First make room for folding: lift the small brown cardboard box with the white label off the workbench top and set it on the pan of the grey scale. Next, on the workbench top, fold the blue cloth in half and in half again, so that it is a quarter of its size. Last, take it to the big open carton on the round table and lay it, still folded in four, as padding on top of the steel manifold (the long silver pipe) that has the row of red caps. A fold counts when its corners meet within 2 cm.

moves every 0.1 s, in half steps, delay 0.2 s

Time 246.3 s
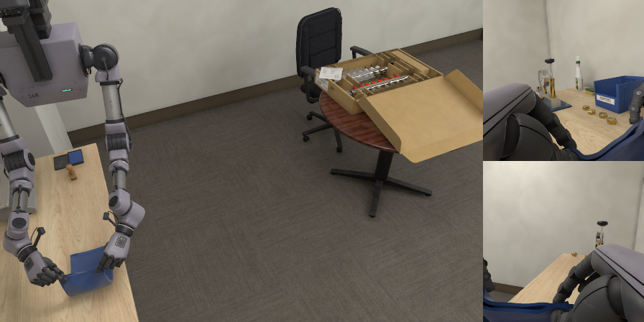C540 R335796454569572490529460413000t516541622i521558624m505545563r488543555l472540551e276746552 L366796462447573458484540590000t515462625i521448626m505455562r488457556l472460550e368748577

R484494560492500496500 L483496556491500499500
R483502558493498498500 L484502554493500498500
R482508561495498497500 L485506557493502498500
R482514561495500497500 L483512556494502500500
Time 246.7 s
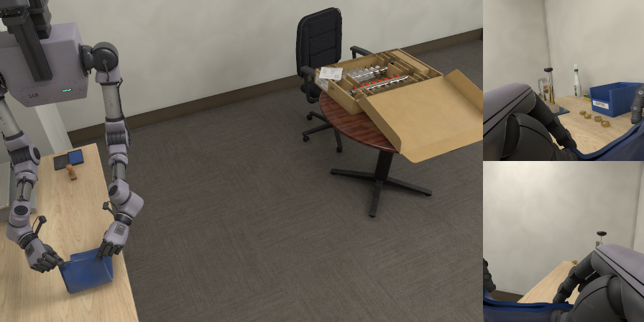C540 R332793466570569485528453416000t516541622i521558624m505545563r488543555l472540551e274752568 L363794473448572453484546587000t515462625i521448626m505455562r488457556l472460550e363753591

R483518558 L484516554496500499500
R485524556497500499500 L485522551496500499500
R484528554497498499500 L485526551
R487532549 L488530548
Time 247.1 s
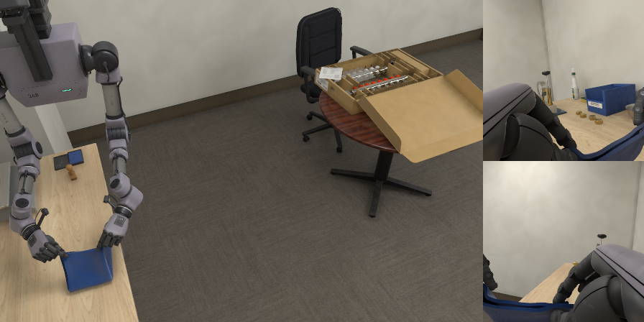C540 R328797478571568483527451417000t516541622i521558624m505545563r488543555l472540551e271754580 L360796485449570451485549586000t515462625i521448626m505455562r488457556l472460550e360755603

R487538549 L488532546
R487542544 L489538544
R488544542502500499500 L490542539
R489548537 L491546537503500501500
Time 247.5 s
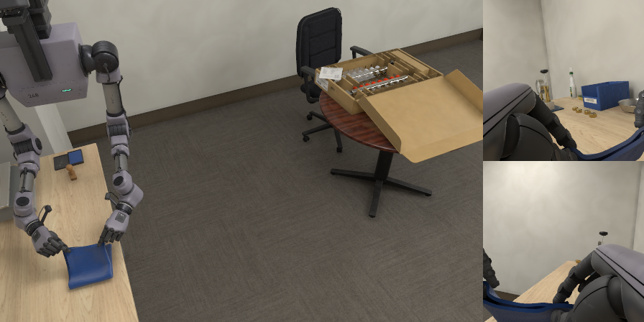C540 R325803488571568482528450418000t516541622i521558624m505545563r488543555l472540551e267755588 L357803495449570450485550585000t515462625i521448626m505455562r488457556l472460550e358755612

R490552535504500501500 L492546534
R490554528 L493548530504500501500
R491552524504500501500 L493548523504500501500
R493542517504500501500 L495538516505500503500
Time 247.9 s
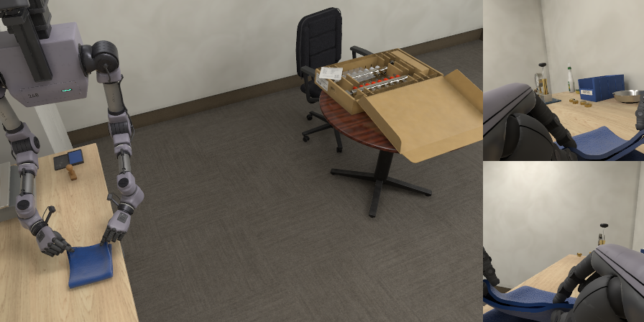C540 R323814496571568484528451417000t516541622i521558624m505545563r488543555l472540551e264755592 L355812502449570451485549586000t515462625i521448626m505455562r488457556l472460550e360755616

R497528509504498501500 L498524507505502503500
R499514504503498501500 L501510502
hold
R501502502
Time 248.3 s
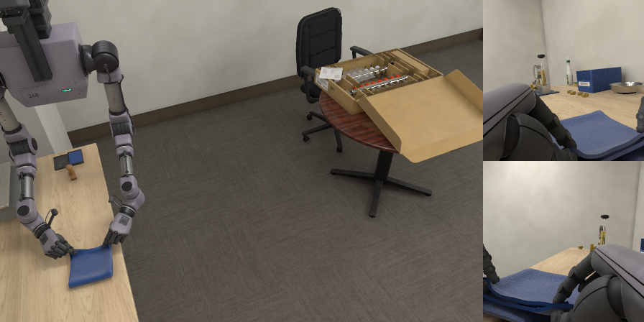C540 R322821499571569486528454416000t516541622i521558624m505545563r488543555l472540551e261755590 L354819505447571453484546588000t515462625i521448626m505455562r488457556l472460550e361755616

hold
hold
R504470482500502500500 L505472484500498500500
R510440465 L508444468
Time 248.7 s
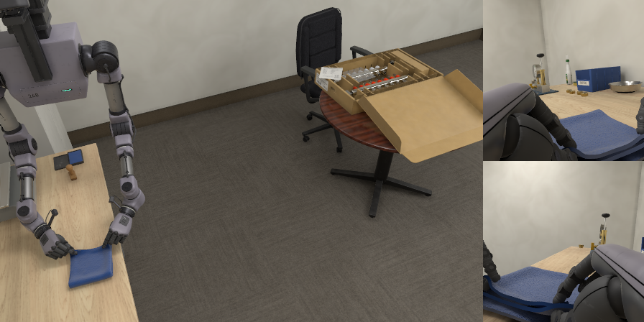C540 R322822499571569486528454416000t516541622i521558624m505545563r488543555l472540551e262755590 L354819505447571454485546588000t515462625i521448626m505455562r488457556l472460550e361755616

R513424451 L512430454
R515430449501500502500 L513434451
R515434444 L514440447
R520436439 L514442441
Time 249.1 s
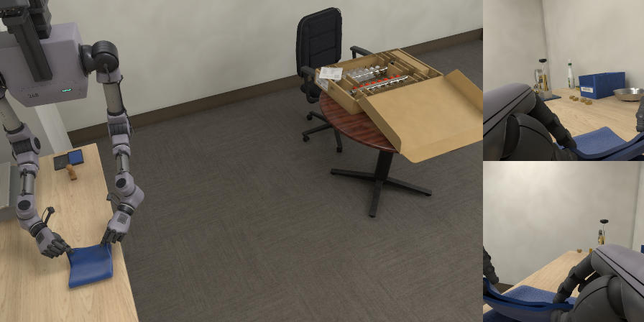C540 R324810492571569486528454416000t516541622i521558624m505545563r488543555l472540551e265755590 L356809498448571453484546588000t515462625i521448626m505455562r488457556l472460550e359755614

R520446432 L514450434
R521456428502502499500 L517460431502500499500
R521466424503502501500 L520470426504500499500
R524474419503500501500 L521478422504498501500
